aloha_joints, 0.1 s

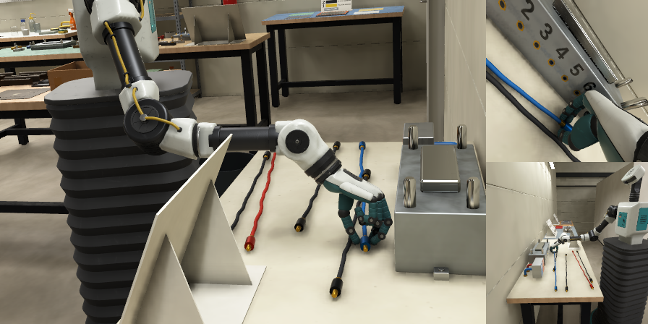R joints 12 36 74 24 -49 2, 491 -544 16, 3 -18 -98, 98 -16 6, 16, tips 15 29 124, 23 57 126, 6 62 125, -10 40 66, -21 40 59. Torso joints 447. Base. Camera 294 -1647 521, -2 96 -29, 100 -1 -9
[0.203, 0.634, 1.300, 0.420, -0.848, 0.027, 0.16, 0.015, 0.029, 0.124, 0.023, 0.057, 0.126, 0.006, 0.062, 0.125, -0.010, 0.040, 0.066, -0.021, 0.040, 0.059, 0.447, 0.000, 0.000, 0.000]

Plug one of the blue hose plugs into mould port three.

[0.199, 0.638, 1.316, 0.420, -0.859, 0.037, 0.12, 0.015, 0.035, 0.123, 0.023, 0.055, 0.125, 0.006, 0.059, 0.124, -0.010, 0.040, 0.066, -0.021, 0.040, 0.059, 0.446, 0.000, 0.000, 0.000]
